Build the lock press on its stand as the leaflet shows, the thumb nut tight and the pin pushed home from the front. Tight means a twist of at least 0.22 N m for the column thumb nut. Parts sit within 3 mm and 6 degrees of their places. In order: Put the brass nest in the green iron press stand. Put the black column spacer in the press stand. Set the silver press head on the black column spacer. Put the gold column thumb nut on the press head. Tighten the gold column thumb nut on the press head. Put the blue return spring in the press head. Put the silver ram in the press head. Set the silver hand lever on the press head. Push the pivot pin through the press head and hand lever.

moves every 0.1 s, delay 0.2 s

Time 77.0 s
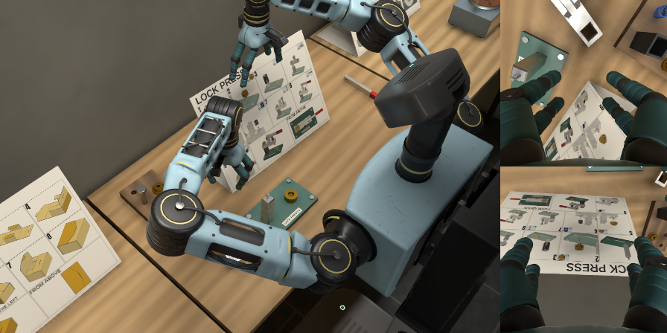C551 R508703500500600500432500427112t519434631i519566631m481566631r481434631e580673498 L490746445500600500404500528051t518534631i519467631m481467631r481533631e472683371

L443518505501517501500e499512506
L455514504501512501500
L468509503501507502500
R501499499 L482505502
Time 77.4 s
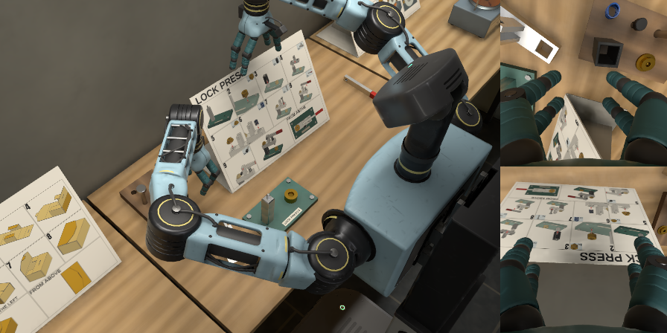C551 R508703510500600499432500427112t519434631i519566631m481566631r481434631e579674497 L470753447501600499412501547051t518533631i519467631m481467631r481533631e471688371

hold
hold
hold
L501499499500500500500
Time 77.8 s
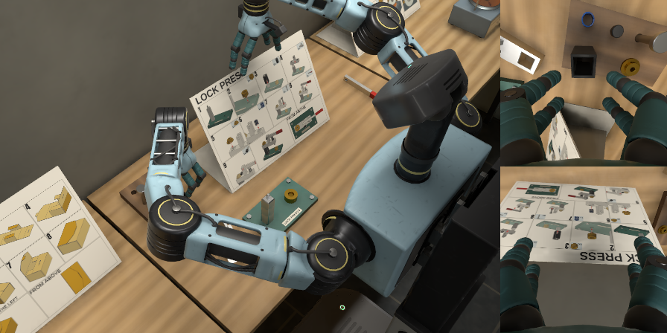C551 R508703510500600500432500427112t519434631i519566631m481566631r481434631e579674497 L461755448500600500415500552051t518533631i519467631m481467631r481533631e471690373

hold
hold
L501505499
L501511498500501500500
L501519498
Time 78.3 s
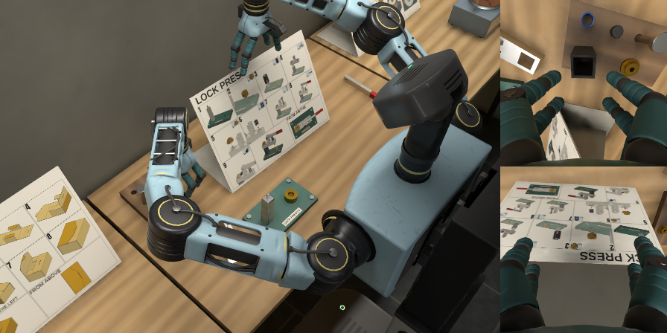C551 R508703510500600500432500427112t519434631i519566631m481566631r481434631e579674497 L461755448500600500415500552051t518533631i519467631m481467631r481533631e471690373

L501523498
L501522499
L501517499
hold
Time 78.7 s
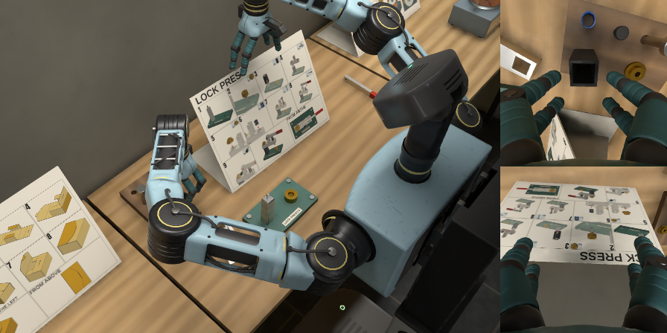C551 R508703510500600500432500427112t519434631i519566631m481566631r481434631e579674497 L461762448500600500415500553051t518533631i519467631m481467631r481533631e470693373

L501504499
hold
hold
hold
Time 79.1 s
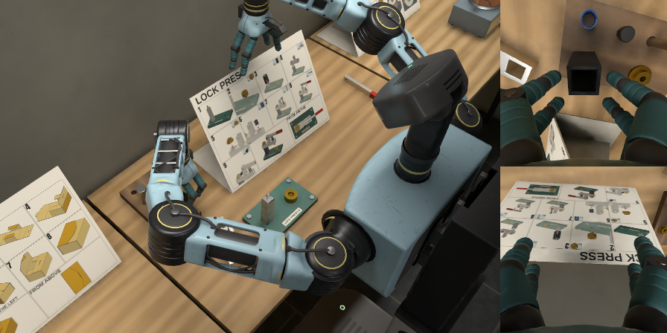C551 R508703510500600500432500427112t519434631i519566631m481566631r481434631e579674497 L461765448500600500415500553051t518533631i519467631m481467631r481533631e470695373

Lt500494500i500506500m500506500r500494500
Lt500488500i500512500m500512500r500488500
Lt500488500i500512500m500512500
Lt500488500i500512500m500512500r500488500
Lt500498499i500504499m500503499r500497499
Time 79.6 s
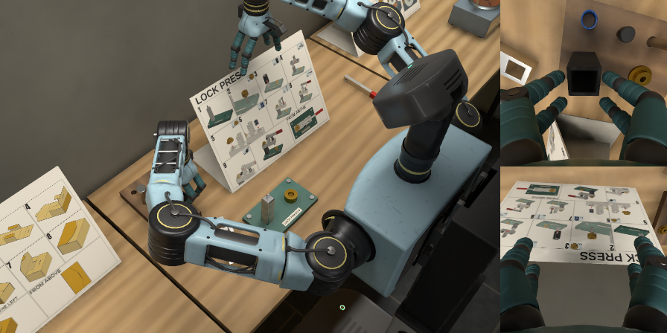C551 R508703510500600500432500427112t519434631i519566631m481566631r481434631e579674497 L461765448500600500415500553042t518529631i519471631m481471631r481529631e470695373

Lt500491496i500516494m500512495r500487495
Lt500484493i500527488m500522490r500478490
Lt500480492i500531485m500526487r500474487
Lt500478492i500533485m500521490r500480490
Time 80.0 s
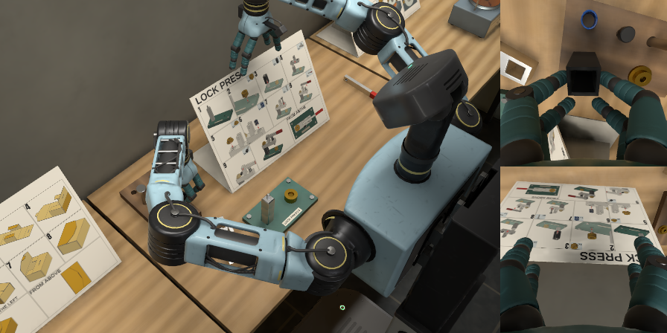C551 R508703510500600500432500427112t519434631i519566631m481566631r481434631e579674497 L461765448500600500415500553029t518522630i519477631m481484629r481516629e470695373

Lm500514493r500487493
hold
Li500533484
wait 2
L503489500
L506479499500501500500e501489500
L520465498500502500500
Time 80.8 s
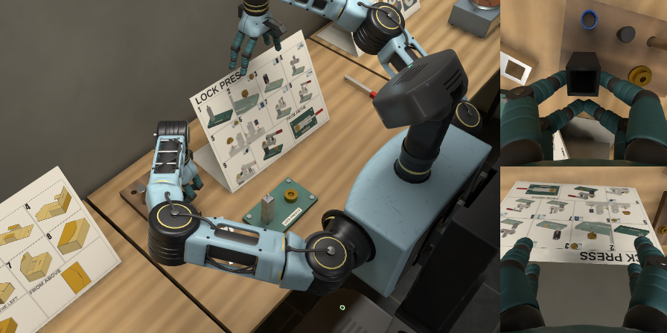C551 R508703510500600500432500427112t519434631i519566631m481566631r481434631e579674497 L461765448500600500415500553028t518521630i519478631m481495625r481506625e470695373

L537458496500503500500
L555457495500504500500
L567461493500506500500
L573464492499507500500e505480502
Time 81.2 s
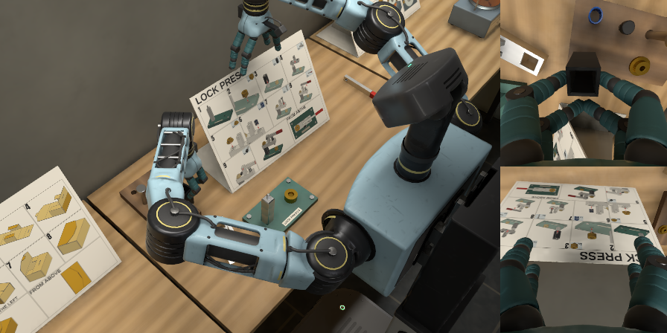C551 R508703510500600500432500427112t519434631i519566631m481566631r481434631e579674497 L466756447500600500416500555028t518521630i519478631m481495625r481506625e470690371

L575466491499507499500e506479507
L575466491499507499500e508477512
L574467491499507499500e510478516
L569472492499506499500e511481518
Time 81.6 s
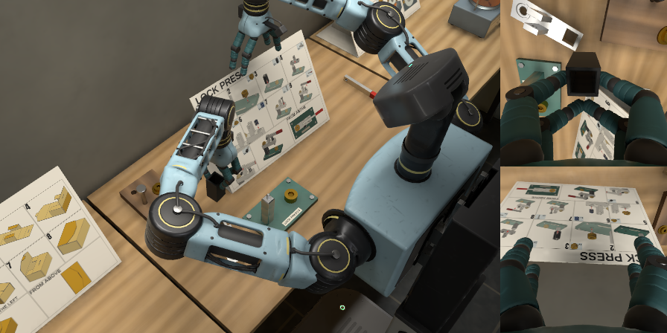C551 R508703510500600500432500427112t519434631i519566631m481566631r481434631e579674497 L489744445499600501420499560028t518521630i519478631m481495625r481506625e472683370

L560480493499505499500e510484519
L544495495
L528509497500502499500
L515519498
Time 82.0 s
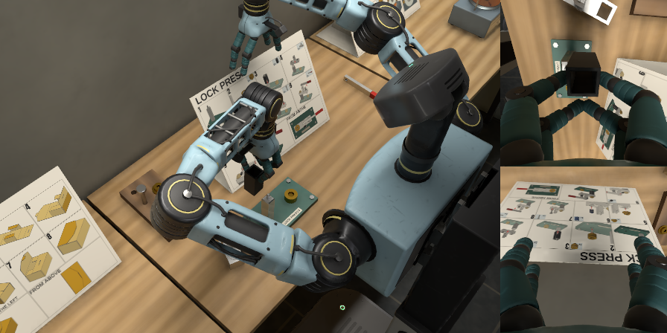C551 R508703510500600500432500427112t519434631i519566631m481566631r481434631e579674497 L512734442499600500425499566028t518521630i519478631m481495625r481506625e475676375

L506520499
L502514499
hold
hold
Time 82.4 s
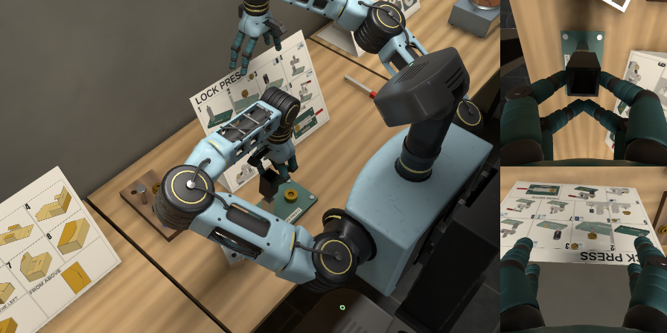C551 R508703510500600500432500427112t519434631i519566631m481566631r481434631e579674497 L519738442499600500426499567028t518521630i519478631m481495625r481506625e476677379

hold
hold
hold
L501501499499500499500
L500503498498500499500
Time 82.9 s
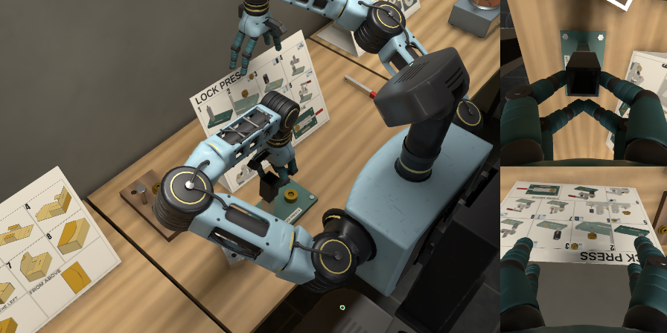C551 R508703510500600500432500427112t519434631i519566631m481566631r481434631e579674497 L519740442500600500426500567028t518521630i519478631m481495625r481506625e475677379

L500505498497500499500
L500506498
L501506499
L501506499
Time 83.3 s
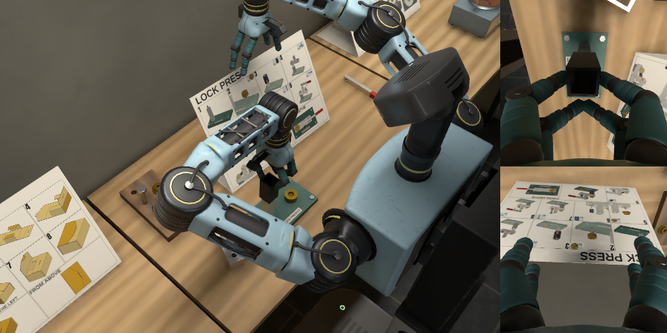C551 R508703510500600500432500427112t519434631i519566631m481566631r481434631e579674497 L519741441501600498426502567028t518521630i519478631m481495625r481506625e475678380

L501506499
L501506499
L501506499
L501505499
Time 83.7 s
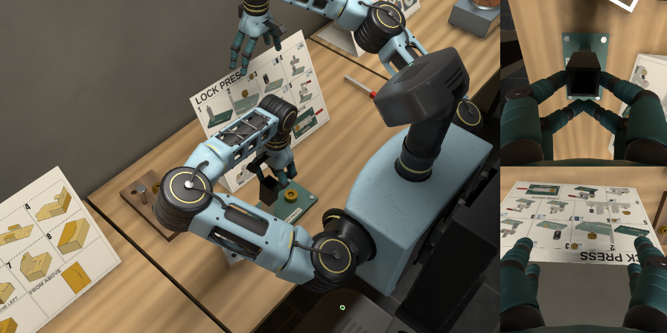C551 R508703510500600500432500427112t519434631i519566631m481566631r481434631e579674497 L519744441501600497426502567028t518521630i519478631m481495625r481506625e475679380

L501504499
hold
hold
hold
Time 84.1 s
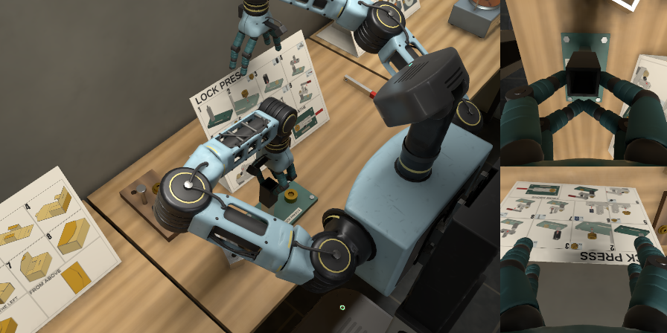C551 R508703510500600500432500427112t519434631i519566631m481566631r481434631e579674497 L519746441501600497426502567028t518521630i519478631m481495625r481506625e475680381

L500506499
L500514499e500504502
L500525499e499508504
L501532499e498511505
L501536498
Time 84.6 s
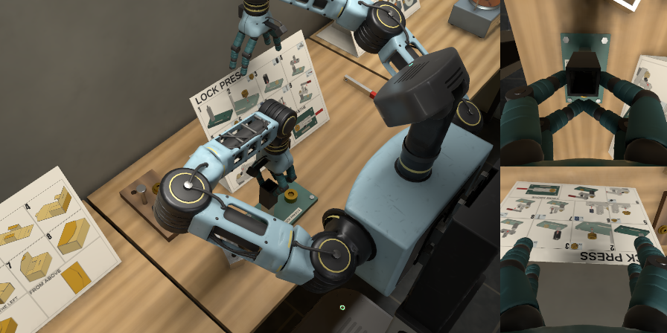C551 R508703510500600500432500427112t519434631i519566631m481566631r481434631e579674497 L519748441501600497426502567028t518521630i519478631m481495625r481506625e475681381

L501536499
L501531499
L501525499
L501517499
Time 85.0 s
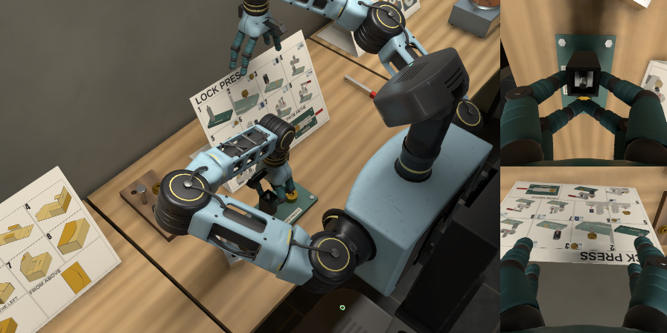C551 R508703510500600500432500427112t519434631i519566631m481566631r481434631e579674497 L519759441501600497426503567028t518521630i519478631m481495625r481506625e474685383

L501512499
hold
hold
hold
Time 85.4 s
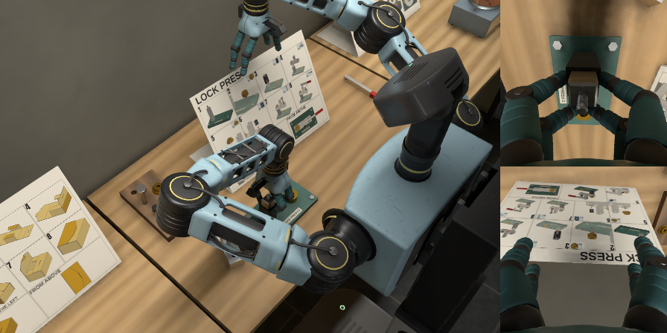C551 R508703510500600500432500427112t519434631i519566631m481566631r481434631e579674497 L519766441501600497426503567028t518521630i519478631m481495625r481506625e474689384

hold
Lt500489497i500518494m500507497r500493497
Lt500499500i500499500m500499500r500499500
Lt500502500i500498500m500498500r500502500
Lt500504500i500496500m500496500r500504500
Lt500511500i500490500m500484503r500516503
Lt500519500i500484499m500475504r500525504
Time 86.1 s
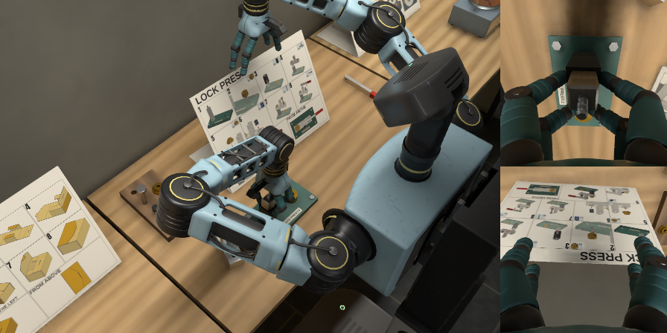C551 R508703510500600500432500427112t519434631i519566631m481566631r481434631e579674497 L519768441501600497426502567032t518524631i519475631m481493626r481507626e474689384

Lt500513500i500488499m500475504r500525504
Lt500505501i500493500m500482503r500518503
Lt501499500m500489501r500510501
Lr500506501
